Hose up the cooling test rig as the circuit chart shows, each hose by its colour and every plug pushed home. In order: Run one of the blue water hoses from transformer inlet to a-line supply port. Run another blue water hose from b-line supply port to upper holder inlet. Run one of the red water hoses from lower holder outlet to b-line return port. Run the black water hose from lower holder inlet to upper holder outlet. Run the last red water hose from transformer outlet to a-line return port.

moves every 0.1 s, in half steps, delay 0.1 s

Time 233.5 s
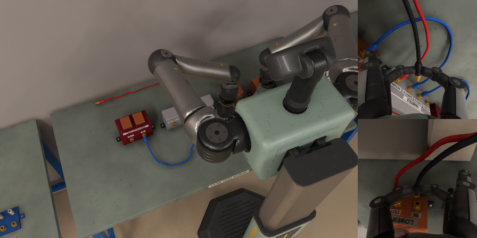C557 R590831487514599506411515457008t500485628i523589640m500511630r477577645e636714495 L534821452497600501468500405007t500515628i523411640m500490630r477423645e473713444

hold
hold
hold
hold
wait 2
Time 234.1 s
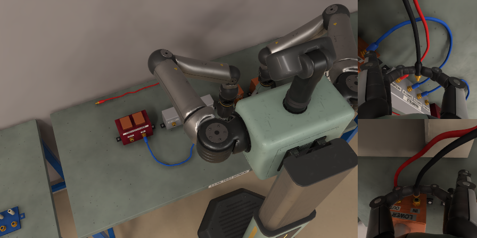C557 R589830487514599506411515457008t500485628i523589640m500511630r477577645e635714495 L534821452497600501468500405007t500515628i523411640m500490630r477423645e473713443

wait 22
Lt500489495m500520484
hold
hold
hold
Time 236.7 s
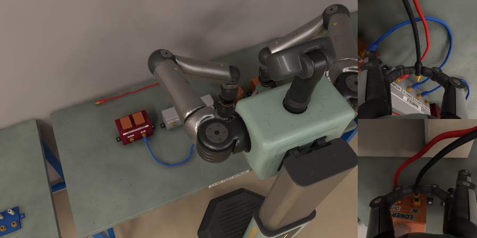C557 R589830487514599506411515457008t500485628i523589640m500511630r477577645e635714495 L534821452497600501468500405008t500515628i523411640m500490630r477423645e473713443

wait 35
Rm500480486
hold
hold
hold
hold
hold
hold
hold
hold
hold
hold
hold
hold
hold
hold
hold
hold
hold
hold
hold
hold
hold
hold
hold
hold
hold
hold
R497494501
R494492504
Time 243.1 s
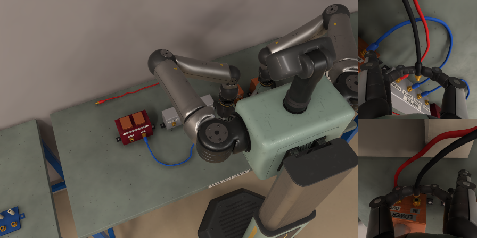C557 R589830487514599506411515457008t500485628i523589640m500511630r477577645e635714495 L534821452497600501468500405008t500515628i523411640m500490630r477423645e473713443

R496494505
R498498506
R499498504
R499498502
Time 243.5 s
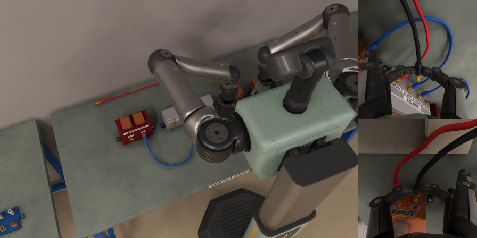C557 R588829489514599506411515457008t500485628i523589640m500511630r477577645e635713495 L534821452497600501468500405008t500515628i523411640m500490630r477423645e473713443

R497498501
R497500501
R497500501
R499500502
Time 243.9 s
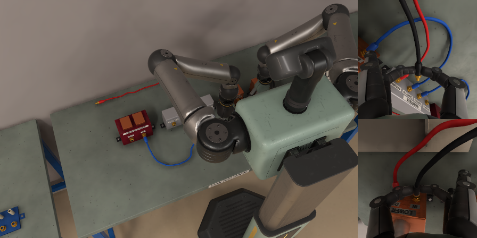C557 R588829490514599506411515456008t500485628i523589640m500511630r477577645e635713495 L534821452497600501468500405008t500515628i523411640m500490630r477423645e473713443

R501498498
hold
hold
hold
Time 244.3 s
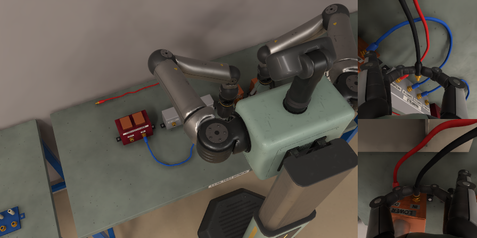C557 R588829490514599506411515457008t500485628i523589640m500511630r477577645e635713495 L534821452497600501468500405008t500515628i523411640m500490630r477423645e473713443

hold
hold
hold
hold
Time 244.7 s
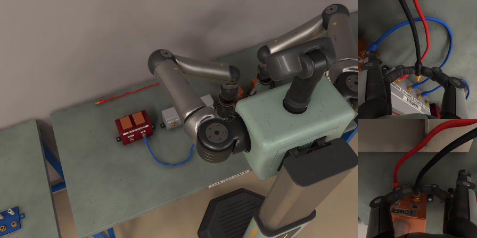C557 R588829490514599506411515457008t500485628i523589640m500511630r477577645e635713495 L534821452497600501468500405008t500515628i523411640m500490630r477423645e473713443

hold
hold
hold
hold
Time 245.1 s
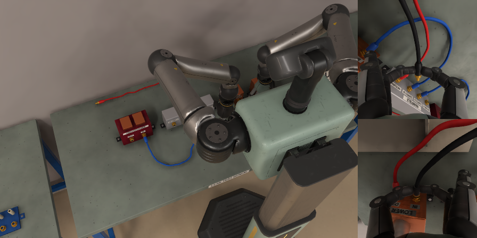C557 R588829490514599506411515457008t500485628i523589640m500511630r477577645e635713495 L534821452497600501468500405008t500515628i523411640m500490630r477423645e473713443

hold
hold
hold
hold
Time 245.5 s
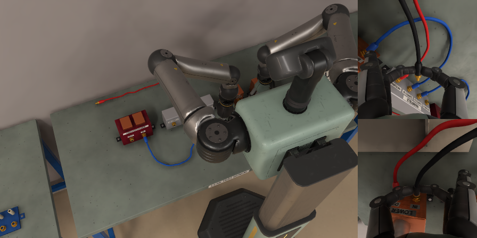C557 R588829490514599506411515457008t500485628i523589640m500511630r477577645e635713495 L534821452497600501468500405008t500515628i523411640m500490630r477423645e473713443

hold
hold
hold
hold
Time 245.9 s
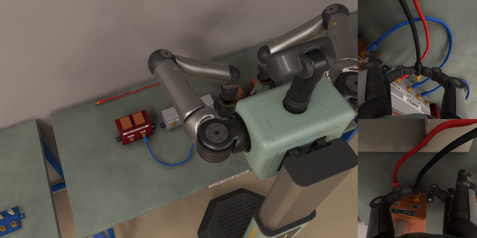C557 R588829490514599506411515457008t500485628i523589640m500511630r477577645e635713495 L534821452497600501468500405008t500515628i523411640m500490630r477423645e473713443

hold
hold
hold
hold
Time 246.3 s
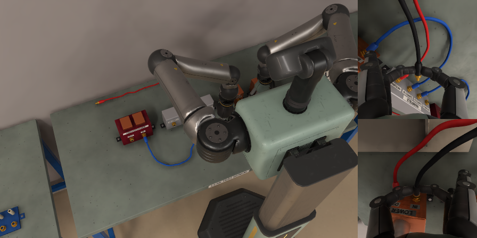C557 R588829490514599506411515457008t500485628i523589640m500511630r477577645e635713495 L534821452497600501468500405008t500515628i523411640m500490630r477423645e473713443

R501500498
hold
R501502498
hold
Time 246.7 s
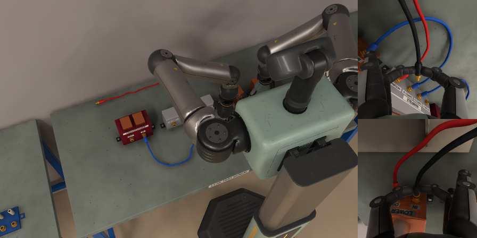C557 R588830490514599506411515457008t500485628i523589640m500511630r477577645e635713495 L534821452497600501468500405008t500515628i523411640m500490630r477423645e473713443

R500502500
R500502500
R500502500
R500502500
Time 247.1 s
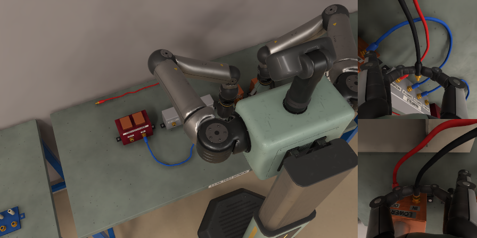C557 R588830490514599506411515457008t500485628i523589640m500511629r477577645e635714495 L534821452497600501468500405008t500515628i523411640m500490630r477423645e473713443

R500504500
R500504500
R500504500
hold
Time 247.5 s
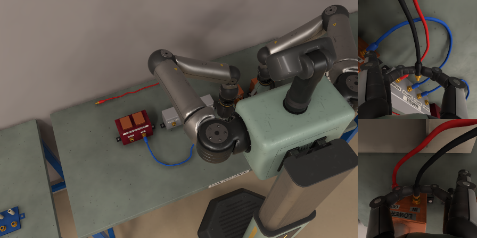C557 R588831489514599506411515457008t500485628i523589640m500511629r477577645e635714495 L534821452497600501468500405008t500515628i523411640m500490630r477423645e473713443

R500504500 Lt500490495m500521483
hold
R499504502
R499504502
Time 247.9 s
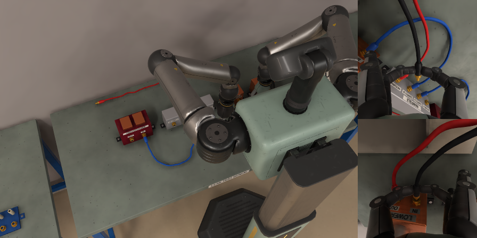C557 R588831489514599506411515457008t500485628i523589640m500510629r477577645e635715496 L534821452497600501468500405008t500515628i523411640m500490630r477423645e473713443

R499504502t500512494m500480488
R500504500
R499504502
R499504502
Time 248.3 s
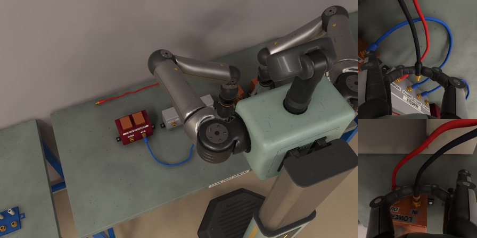C557 R589832489514599506411515457008t500485628i523589640m500511629r477577645e635715495 L534821452497600501468500405008t500515628i523411640m500490630r477423645e473713443

R500504500
hold
hold
hold
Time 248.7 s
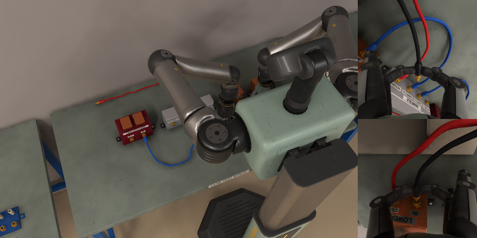C557 R589832489514599506411515457008t500485628i523589640m500511629r477577645e635716496 L534821452497600501468500405008t500515628i523411640m500490630r477423645e473713443

hold
hold
R498500499
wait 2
R498498499
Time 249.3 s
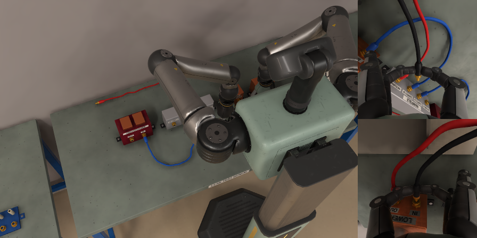C557 R589832489514599506411515457008t500485628i523589640m500511629r477577645e635716496 L534821452497600501468500405008t500515628i523411640m500490630r477423645e473713444

hold
hold
R497500501
R497500503
R498500506
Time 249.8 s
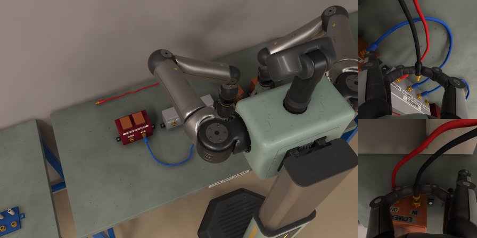C557 R588832489514599506411515457008t500485628i523589640m500511629r477577645e635715496 L534821452497600501468500405008t500515628i523411640m500490630r477423645e473713444

R497500507
R496502509
R496502511
R492502514
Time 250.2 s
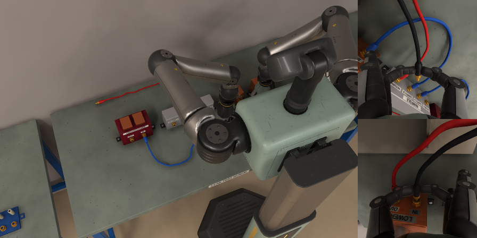C557 R589832489514599506411515457008t500485628i523589640m500511629r477577645e635715495 L534821452497600501468500405008t500515628i523411640m500490630r477423645e473713443

R494502510
R494500510
R493498512
R492498514
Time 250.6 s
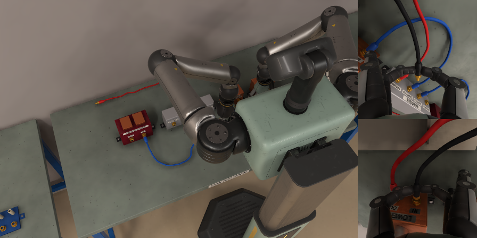C557 R588832491514599506411515456008t500485628i523589640m500511630r477577645e634716496 L534821452497600501468500405008t500515628i523411640m500490630r477423645e473713443

R492498516500500500500
R500500500
R498500499
hold
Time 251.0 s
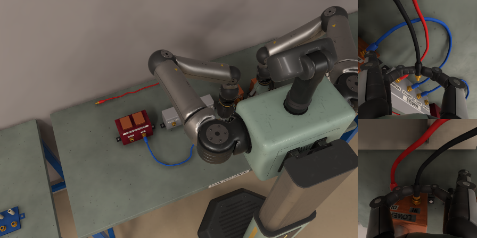C557 R588832491514599506411515457008t500485628i523589640m500511630r477577645e634716496 L534821452497600501468500405008t500515628i523411640m500490630r477423645e473713443

hold
R497498501
hold
hold
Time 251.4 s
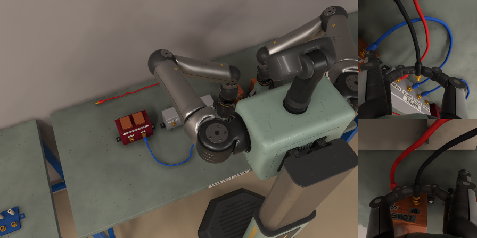C557 R588832491514599506411515457008t500485628i523589640m500511630r477577645e634716496 L534821452497600501468500405008t500515628i523411640m500490630r477423645e473713444

hold
hold
hold
hold
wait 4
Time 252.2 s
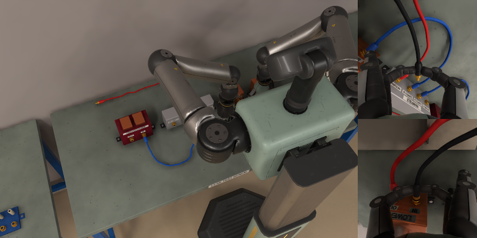C557 R588832491514599506411515457008t500485628i523589640m500511630r477577645e634716496 L534821452497600501468500405008t500515628i523411640m500490630r477423645e473713444

hold
hold
hold
hold
hold
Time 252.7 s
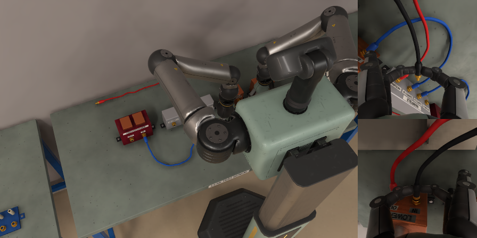C557 R588832491514599506411515457008t500485628i523589640m500511630r477577645e634716496 L534821452497600501468500405008t500515628i523411640m500490630r477423645e473713443

hold
hold
hold
hold
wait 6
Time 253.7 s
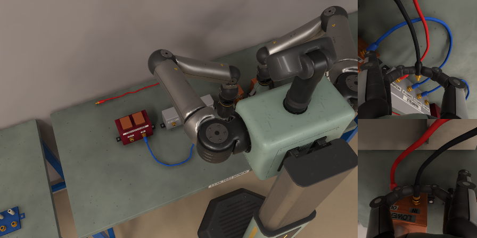C557 R588832491514599506411515457008t500485628i523589640m500511630r477577645e634716496 L534821452497600501468500405007t500515628i523411640m500490630r477423645e473713444

hold
hold
hold
hold
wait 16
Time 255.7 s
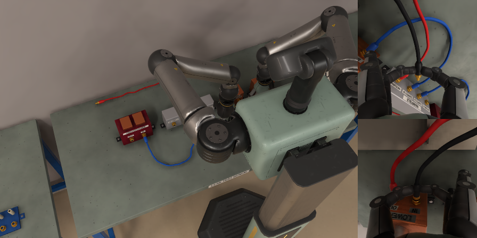C557 R588832491514599506411515457008t500485628i523589640m500511630r477577645e634716496 L534821452497600501468500405007t500515628i523411640m500490629r477423645e473713444

hold
hold
hold
hold
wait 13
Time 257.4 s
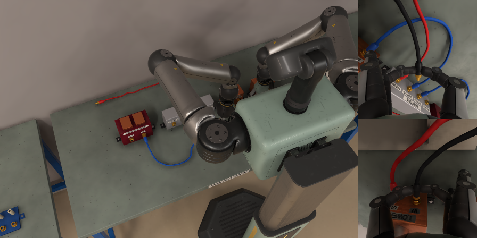C557 R588832491514599506411515457008t500485628i523589640m500511630r477577645e634716496 L534821452497600501468500405007t500515628i523411640m500491629r477423645e473713444

hold
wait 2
Lt500489495m500519485
hold
hold
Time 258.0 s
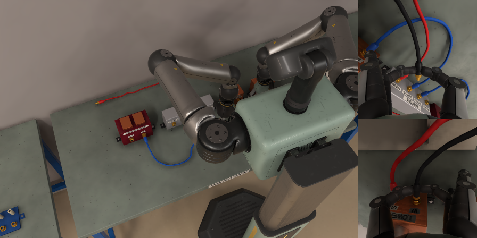C557 R588832491514599506411515457008t500485628i523589640m500511630r477577645e634716496 L534821452497600501468500405007t500515629i523411640m500491629r477423645e473713444

hold
hold
hold
hold
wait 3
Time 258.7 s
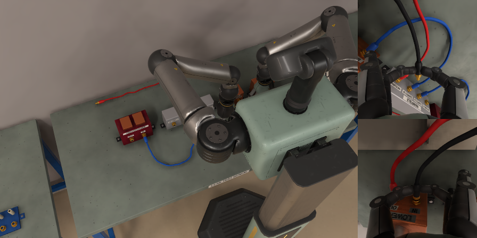C557 R588832491514599506411515457008t500485628i523589640m500511630r477577645e634716496 L534821452497600501468500405007t500515629i523411640m500491629r477423645e473713444

hold
hold
hold
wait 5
Lt500489493m500519486
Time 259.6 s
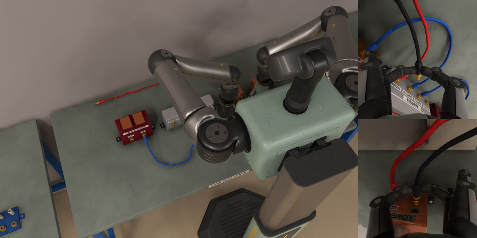C557 R588832491514599506411515457008t500485628i523589640m500511630r477577645e634716496 L534821452497600501468500405007t500515629i523411640m500491629r477423645e473713444

hold
Lt500486492m500519487
Lt500488493m500512495
hold
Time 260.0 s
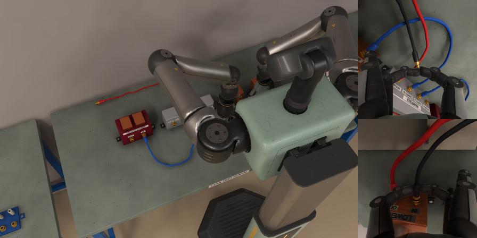C557 R588832491514599506411515457008t500485628i523589640m500511630r477577645e634716496 L534821452497600501468500405000t500512627i523411640m500498624r477423645e473713443

R496498505 Lt500500502i500486489m500497506r500475484
R495498507 Lt500497501m500498504
R495498509 Lt500495501m500498504
R494498510 Lt500496498i500495496m500502500
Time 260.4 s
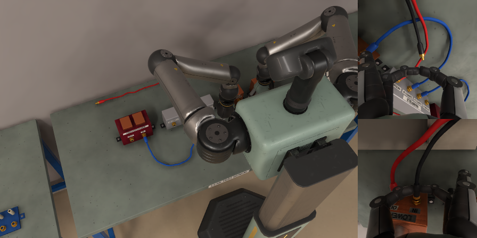C557 R588832491515599506411515456008t500485628i523589640m500511630r477577645e634716496 L534821452497600501468500405000t500511629i523402634m500497629r477406636e473713443

R493498512 Lt500491494i500501501m500511494r500502501
R492498516 Lt500487490i500506505m500519487r500506505
R491498518 Lt500486490i500507506m500519486r500506505
R492498514 Li500507505m500519486r500506505
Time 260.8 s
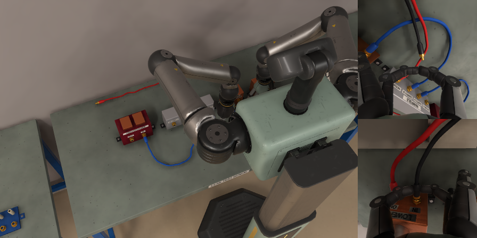C557 R588832492515599506411515456008t500485628i523589640m500511630r477577645e634716496 L534821452497600501468500405000t500509629i523400631m500497629r477401632e473713443

R492496514 Li500506505r500507505
R492496516 Li500507505r500507504
R490496520 Li500507504r500507504
Li500506504r500507504
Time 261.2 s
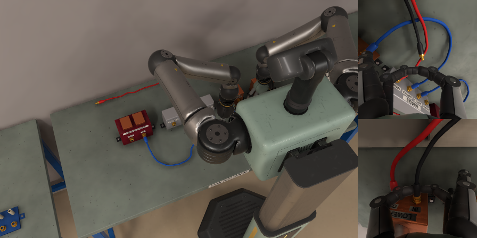C557 R588833492515599505411515456008t500485628i523589640m500511630r477577645e634716496 L534821452497600501468500405000t500509629i523407637m500497629r477409638e473713443

R498498499 Li500505503r500507504
Li500506503r500507504
Li500504502r500507504
Li500503501
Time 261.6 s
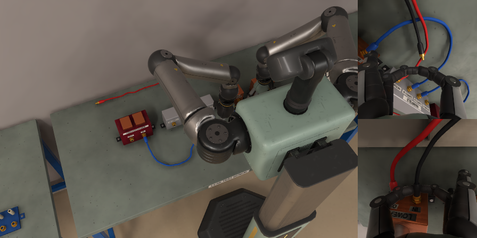C557 R588833492514599506411515456008t500485628i523589640m500511630r477577645e634716496 L534821452497600501468500405000t500509629i523415642m500497629r477417643e473713443

Li500503501
Li500503501r500502501
R496496499 Li500504502r500501500
hold
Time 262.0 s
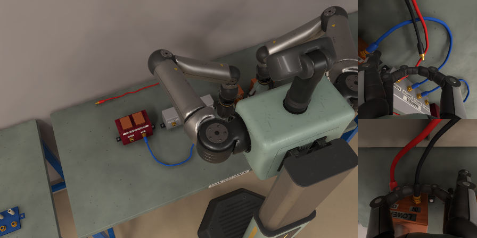C557 R588833492514599506411515456008t500485628i523589640m500511630r477577645e634716496 L534821452497600501468500405000t500509629i523420644m500497629r477422645e473713443

R500496496
R500496494
R501496492
hold
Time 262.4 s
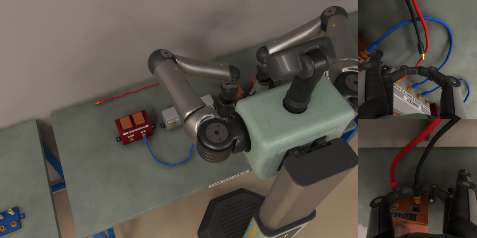C557 R588832492514599506411515457008t500485628i523589640m500511630r477577645e635716496 L534821452497600501468500405000t500509629i523422645m500497629r477422645e473713443

hold
hold
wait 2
R499498497
hold
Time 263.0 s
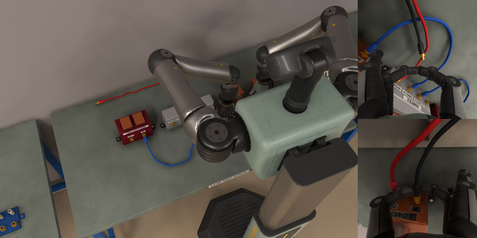C557 R588832492514599506411515457008t500485628i523589640m500511630r477577645e635716496 L534821452497600501468500405000t500509629i523422645m500497629r477422645e473713443

hold
hold
R499498497
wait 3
Rt500509494m500484490 L499494497m500519486
Rt500503498m500494497 L499492497t500494494i500494497m500511491r500493497
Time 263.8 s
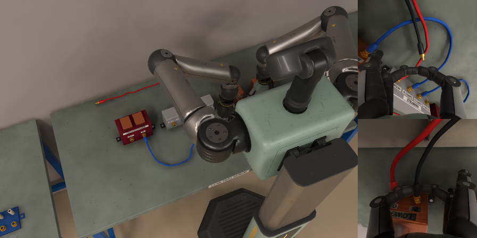C557 R588832492514599506411515456008t500485628i523589640m500511630r477577645e635716496 L534821452497600501468500405000t500509629i523422645m500497629r477422645e473713443

Rt500499500m500499500 Lt500506500i500486492m500494499r500484491
Rm500501500 Lt500515501i500477485m500482501
Rt500499500 Lt500515502m500481502r500484490
Rm500501500 L501498498r500488491
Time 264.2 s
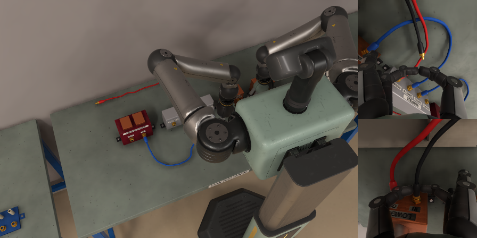C557 R587832492514599506411515456011t500483629i523589640m500512631r477577645e635716496 L534820452497600501468500405003t500513629i523410639m500493628r477411639e473713443

Rt500497499i500502499m500503499r500503499 Li500494495r500490492
Rt500495500i500506496m500506499r500510495
Rt500495500i500509493m500506499r500514492 L499498497t500502499
Rt500498500m500504500r500514492 Lt500501499m500499500r500499499
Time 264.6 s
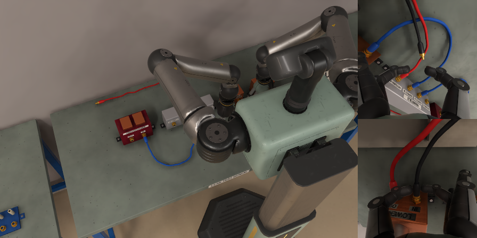C557 R587832492514599505411515456016t500481628i523590639m500515630r477580644e635716496 L534820452497600501468500405028t500524630i523398629m500478630r477398630e473713443

Rt500501500i500507494r500512492
R501498496i500507494r500509494 L499496497
R501496492i500507494r500508494 L497492497
R502494490 L493484497
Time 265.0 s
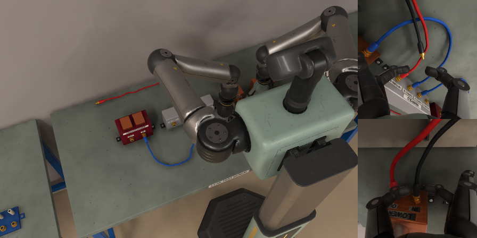C557 R587832492514599505411515456021t500479628i523595636m500519630r477595635e635716496 L534820452497600501468500405030t500525629i523397629m500477631r477397629e473713443

R502490490502502501500i500506495r500505496 L489476496
R502486490 L482468495
R502482488503502499500 L476462495
R499476485502500501500 L467456492
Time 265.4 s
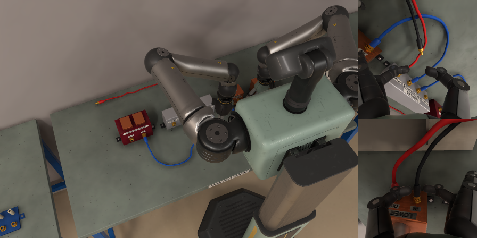C557 R588831490514599506411515457021t500480628i523600631m500519630r477601630e636715495 L531815452497600501468500405030t500525629i523397629m500477631r477397629e470709441

R496470483499500502500i500501499 L455454489500498500500
R492468482496500505500 L443450491500494500500
R490470481495500507500 L434448494500492500500e444460444
R484476481497500507500i500501499 L427452496500490500500
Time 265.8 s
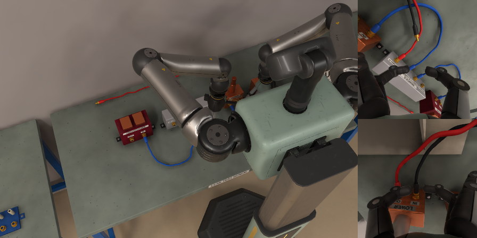C557 R587825487512599505411513457021t500480628i523602630m500519630r477602629e638712495 L522805450497600501470500405030t500525629i523397629m500477631r477397629e460702433

R476482480497500507500i500502498 L424458497500490500500e452456435
R460486476497496507500 L419458503497488501500e460450431
R442490472495492507500e460500504 L417458511497484501500
R429492467495488507500 L417462515500482500500e463484439
